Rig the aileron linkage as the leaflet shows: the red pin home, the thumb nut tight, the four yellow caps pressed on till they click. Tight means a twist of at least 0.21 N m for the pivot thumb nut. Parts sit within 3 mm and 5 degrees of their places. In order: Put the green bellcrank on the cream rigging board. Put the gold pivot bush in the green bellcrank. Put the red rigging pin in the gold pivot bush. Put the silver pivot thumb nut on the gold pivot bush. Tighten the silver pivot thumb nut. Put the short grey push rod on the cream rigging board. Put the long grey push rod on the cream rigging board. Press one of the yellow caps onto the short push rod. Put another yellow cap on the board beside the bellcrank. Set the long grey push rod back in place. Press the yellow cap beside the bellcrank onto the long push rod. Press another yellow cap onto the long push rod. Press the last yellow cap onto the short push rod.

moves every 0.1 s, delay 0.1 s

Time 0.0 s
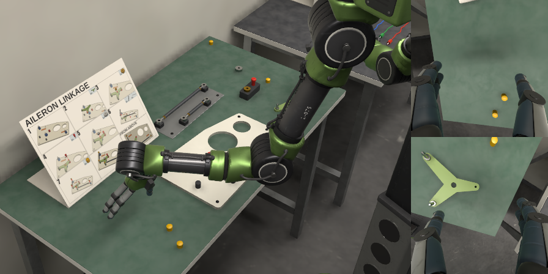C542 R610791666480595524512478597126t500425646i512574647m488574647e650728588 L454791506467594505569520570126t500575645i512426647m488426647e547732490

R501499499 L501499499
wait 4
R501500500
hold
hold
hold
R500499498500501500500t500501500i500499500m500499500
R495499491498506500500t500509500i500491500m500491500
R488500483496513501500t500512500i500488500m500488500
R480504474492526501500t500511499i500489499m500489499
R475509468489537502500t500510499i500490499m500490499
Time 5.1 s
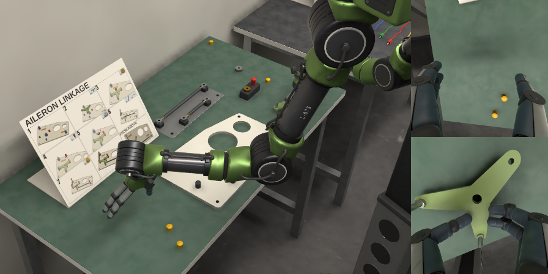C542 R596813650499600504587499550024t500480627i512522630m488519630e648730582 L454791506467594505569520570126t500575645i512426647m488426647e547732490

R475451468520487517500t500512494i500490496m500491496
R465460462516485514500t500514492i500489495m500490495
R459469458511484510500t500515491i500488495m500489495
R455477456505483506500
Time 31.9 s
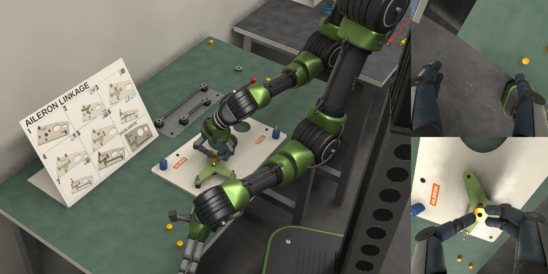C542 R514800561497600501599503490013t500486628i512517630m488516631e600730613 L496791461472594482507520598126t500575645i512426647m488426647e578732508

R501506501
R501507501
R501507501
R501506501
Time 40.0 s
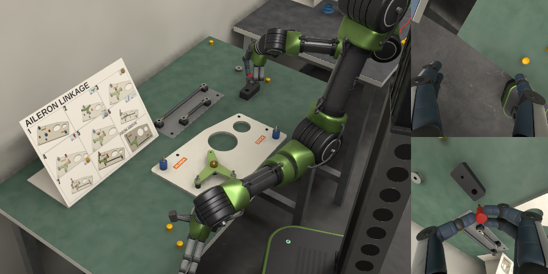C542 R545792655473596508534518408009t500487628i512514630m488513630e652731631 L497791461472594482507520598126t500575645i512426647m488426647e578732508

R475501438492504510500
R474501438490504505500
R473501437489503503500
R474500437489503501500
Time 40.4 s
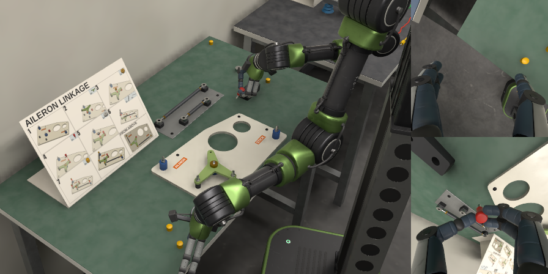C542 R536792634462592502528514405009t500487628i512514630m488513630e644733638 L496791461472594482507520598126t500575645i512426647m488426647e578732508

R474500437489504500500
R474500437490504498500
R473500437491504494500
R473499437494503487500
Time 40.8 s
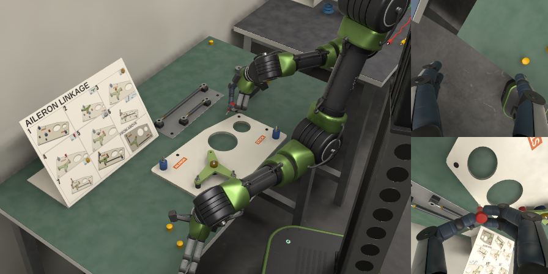C542 R527792612462592493523503403009t500487628i512514630m488513630e628735634 L496791461472594482507520598126t500575645i512426647m488426647e578732508

R472499437497503481500
R472499437501503475500t500506498i500493497
R474501441503503475500
R477503448504502478500
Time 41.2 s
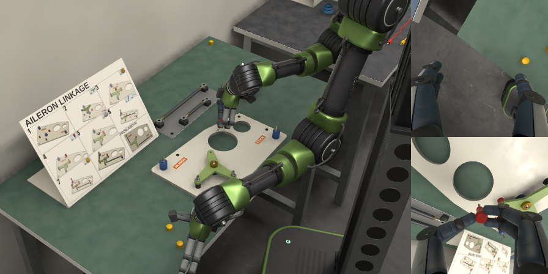C542 R517793590483598492519496402009t500487629i512513630m488512630e601732618 L496791461472594482507520598126t500575645i512426647m488426647e578732508

R484507462504502484500
R492509478
R498509491501501496500
R501506498
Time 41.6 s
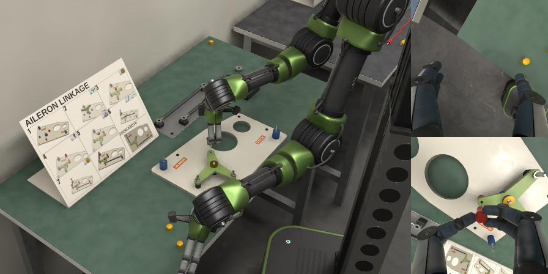C542 R512796578500600497516497401009t500486629i512513630m488512630e587724608 L496791460472594482507520598126t500575645i512426647m488426647e578732508

hold
hold
hold
hold
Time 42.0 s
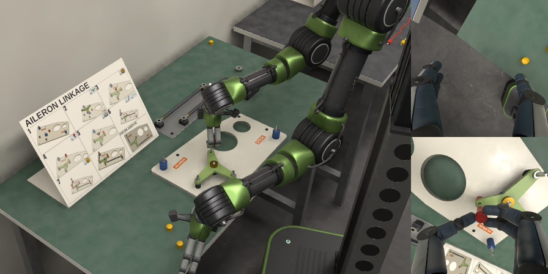C542 R512797577501600497516497401009t500486629i512513630m488512630e586724608 L497791461472594482507520598126t500575645i512426647m488426647e578732508

hold
R501498500
hold
hold
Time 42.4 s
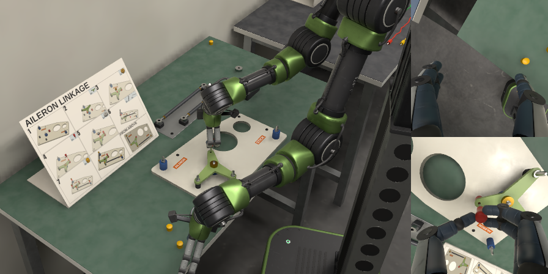C542 R512797577501600497516497401009t500486629i512513630m488512630e586724607 L496791461472594482507520598126t500575645i512426647m488426647e578732508

hold
hold
R501500501
R501502502500499501500
R501503502
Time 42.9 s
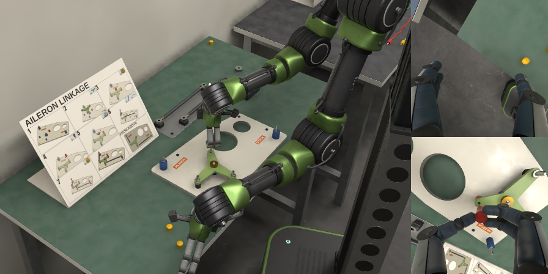C542 R512797577501600497516497401009t500486629i512513630m488512630e586724607 L496791461472594482507520598126t500575645i512426647m488426647e578732508

R501504502
R501504501500500501500
R501505501
R501505500
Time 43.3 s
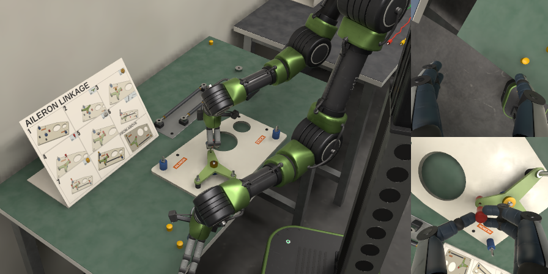C542 R512799577500600497516497401009t500486629i512513630m488512630e586724608 L496791461472594482507520598126t500575645i512426647m488426647e578732508

R501504500
R501503500
R502504501
R502506501
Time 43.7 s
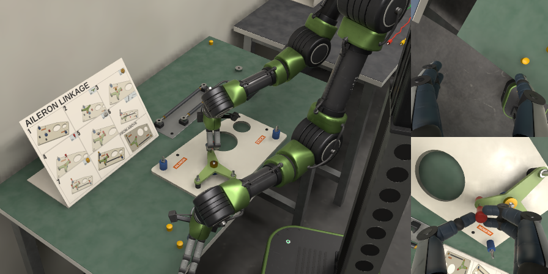C542 R512800577500600497516497401009t500486629i512513630m488512630e586724607 L496791461472594482507520598126t500575645i512426647m488426647e578732508

R501506501
R501506500
R501506501
R501507501
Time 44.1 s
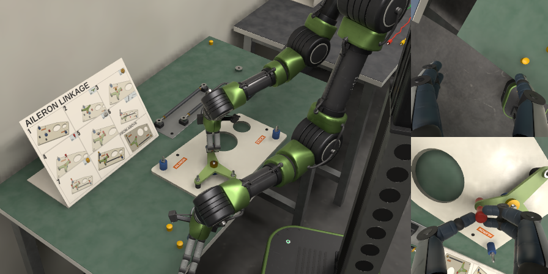C542 R512803577500600497516497401009t500486629i512513630m488512630e585723607 L496791461472594482507520598126t500575645i512426647m488426647e578732508

R501506501
hold
hold
hold
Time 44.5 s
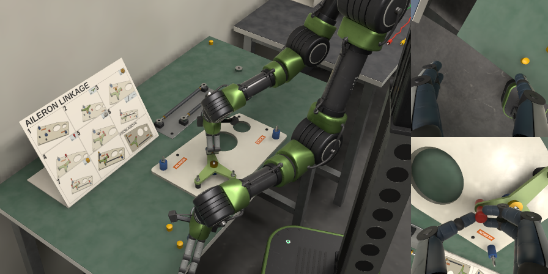C542 R512805577500600497516497401009t500486629i512513630m488512630e585723607 L496791461472594482507520598126t500575645i512426647m488426647e578732508

R500499501t500504498i500496498m500497499
R500498500t500501500i500499500m500499500
R499498500t500499500i500501500m500501500
Rt500498500i500502500m500503500
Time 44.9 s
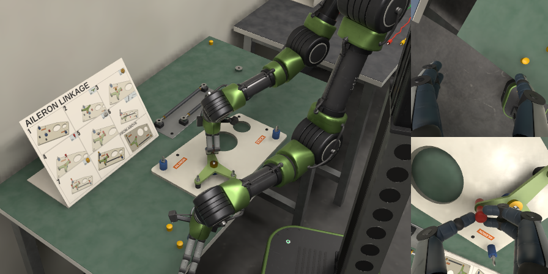C542 R511804577500600497516497401011t500485630i512514630m488513631e584723606 L496791461472594482507520598126t500575645i512426647m488426647e578732508

Rt500496499i500504499m500504499
R501498501t500494500i500506500m500507500
R502494501t500494500i500507500
R502490501i500504500
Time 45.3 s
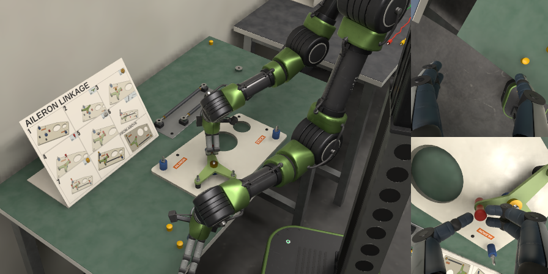C542 R511804577500600497516497401021t500480630i512518630m488518630e584723606 L496791461472594482507520598126t500575645i512426647m488426647e578732508

R502487501i500501500
R502487501
R501490501
hold
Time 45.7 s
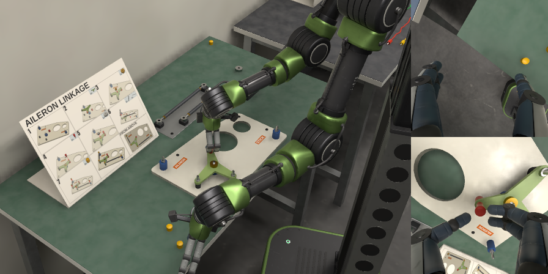C542 R511800577499600497516497401026t500478630i512521630m488521631e585724607 L496791461472594482507520598126t500575645i512426647m488426647e578732508

hold
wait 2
Rt500498502i500502503m500502502
Rt500486511i500513511m500513510
Rt500467517i500532517m500532517
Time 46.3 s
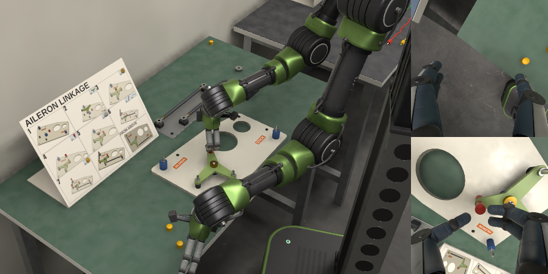C542 R511799577500600497516497401029t500476631i512522632m488522632e585724607 L496791461472594482507520598126t500575645i512426647m488426647e578732508

Rt500457513i500540513m500540513
Rt500464504i500534505m500534505
Rt500480499i500519500m500519500
Rt500491498i500512498m500512498
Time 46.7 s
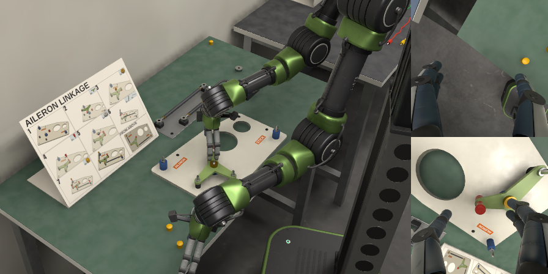C542 R511799577500600497516497401111t500434647i512562648m488562648e585724607 L496791461472594482507520598126t500575645i512426647m488426647e578732508

Ri500507499m500507499
hold
R502494502499499501500t500509500i500491500m500491500
R503486505499499503500t500513500i500488500m500488500
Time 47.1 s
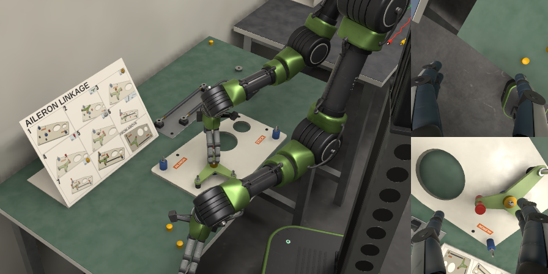C542 R511799577500600497516497401126t500425645i512574647m488574647e585724607 L496791461472594482507520598126t500575645i512426647m488426647e578732508

R506478517497499507500t500512500i500489499m500489499
R510474533495499514500t500512500i500490500m500490500
R515476550495499520500t500512500i500489500m500488500
R519482562496498524500t500512500i500488500m500488500
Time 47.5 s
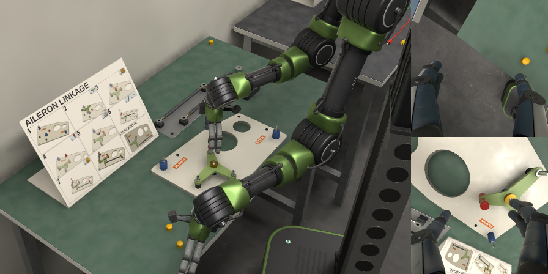C542 R513792584489599493518495402098t500442646i512558647m488558647e599731617 L496791461472594483507520598126t500575645i512426647m488426647e578732508

R520488568498498523500t500512500i500489500m500489500
R520494570501498520500t500512500i500489500m500488500
R518497569504498515500t500512500i500488500m500488500
R518499568507498509500t500505500i500490500m500490500
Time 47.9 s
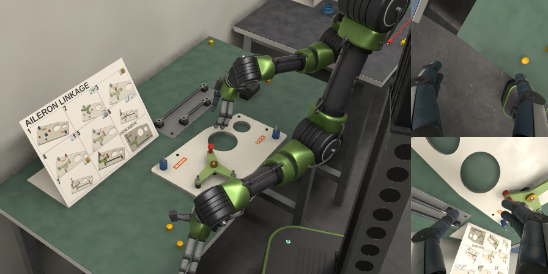C542 R518788606465593490521498402069t500458646i512544647m488543647e622735631 L497791461472594482507520598126t500575645i512426647m488426647e578732508

R517499568509498504500t500504500i500495500m500495500
R518499569510498502500i500499500m500499500
R518499569510498500500t500507499i500497499m500497499
R518499569511498500500t500502500i500498500m500498500
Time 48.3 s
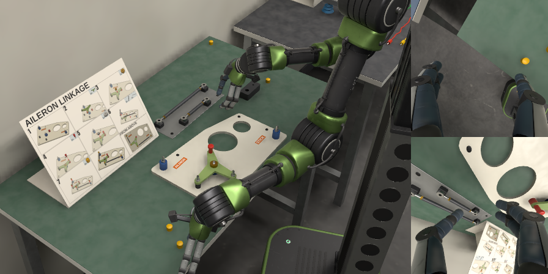C542 R523788630460592498524508403057t500463646i512537647m488536647e635734634 L496791461472594483507520598126t500575645i512426647m488426647e578732508

R518499569511498499500m500499500
R518500569511498499500t500498500
R517500569511498498500
R517500569511498497500t500499500
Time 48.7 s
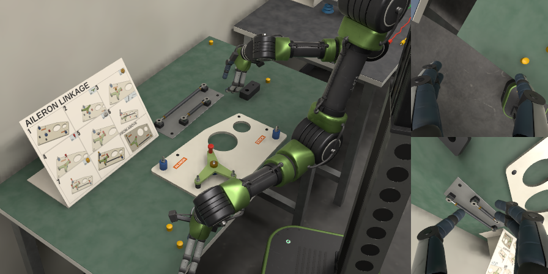C542 R529788653461592508527519406053t500464645i512535647m488535646e642733631 L497791461472594482507520598126t500575645i512426647m488426647e578732508

R517501569510498496500
R517502569508498495500
R516504569505498491500
R515507569500498486500
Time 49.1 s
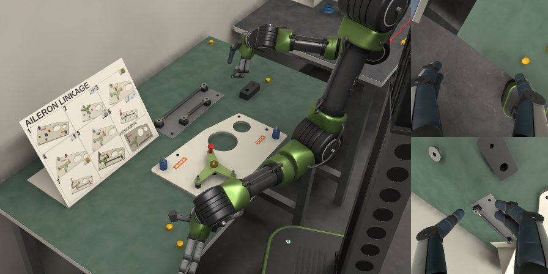C542 R534788677466593516531527409054t500464645i512535647m488535646e640734626 L496791461472594482507520598126t500575645i512426647m488426647e578732508

R514513568494497481500
R513520566488497478500
R511527558485497478500
R509533545485497481500
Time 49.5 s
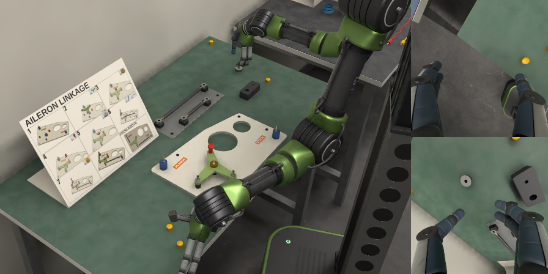C542 R539794699487599507539512409054t500464645i512535647m488535646e622735633 L496791461472594483507520598126t500575645i512426647m488426647e578732508

R507532529489498487500
R505527515493499492500
R503517506
hold
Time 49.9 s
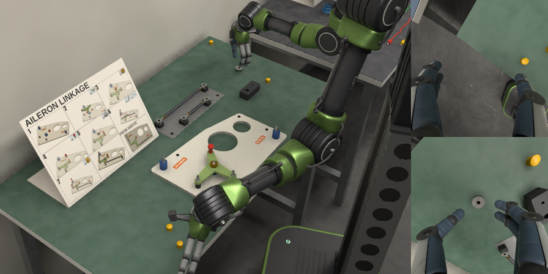C542 R541805709502600494541494409054t500464645i512535647m488535646e612734641 L496791461472594482507520598126t500575645i512426647m488426647e578732508

hold
hold
R500500500
hold
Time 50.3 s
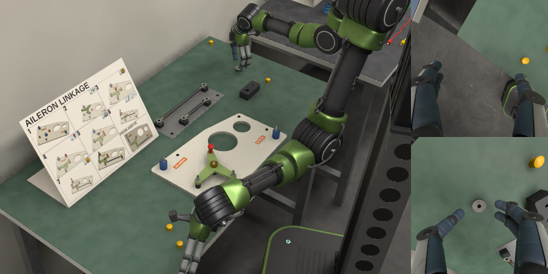C542 R541806709503600494541493409054t500464645i512535647m488535646e612734642 L497791461472594482507520598126t500575645i512426647m488426647e578732508

R501500500
hold
hold
hold
R501500500
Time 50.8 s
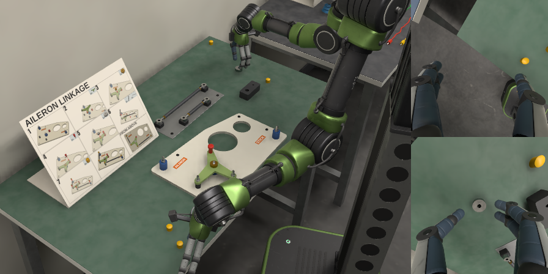C542 R541806709503600494541493409054t500464645i512535647m488535646e612734641 L497791461472594482507520598126t500575645i512426647m488426647e578732508

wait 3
R501507500t500505500i500495500m500495500
R501514500
R501518499t500505500i500495500m500495500
R501516500t500505500i500495500m500495500
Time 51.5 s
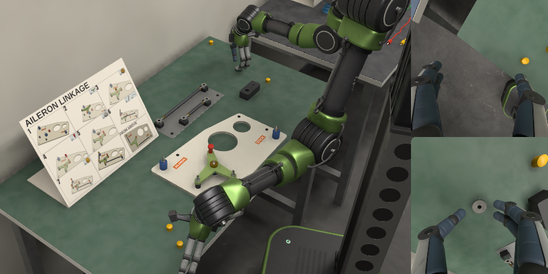C542 R541809709503600494541493409046t500468645i512531647m488531647e611734642 L497791461472594482507520598126t500575645i512426647m488426647e578732508

R501511500t500505500i500495500m500495500
R501507500t500505500i500495500m500495500
Rt500505500i500495500m500495500
Rt500505500i500495500m500495500
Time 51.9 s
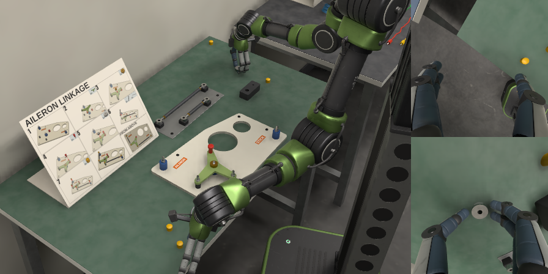C542 R541813709503600494541493409035t500474645i512526647m488525647e611734642 L496791461472594482507520598126t500575645i512426647m488426647e578732508

Rt500505500i500495500m500495500
Rt500505500i500495500m500495500
Rt500505500i500495500m500495500
Rt500500499i500498500m500498500
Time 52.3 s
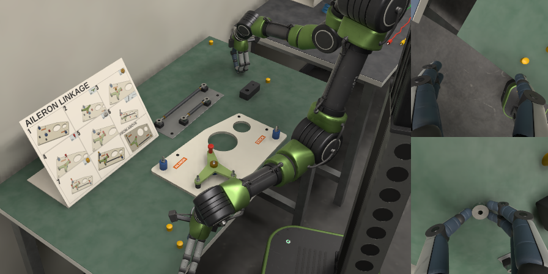C542 R541813709503600494541493409025t500478646i512520647m488520647e611734642 L496791461472594482507520598126t500575645i512426647m488426647e578732508

Rt500504499i500497499m500497499
Rt500508497i500494498m500494498
Rt500512496i500492497m500492497
Ri500492497
R501494500501500501500i500491497
R501484499502499502500
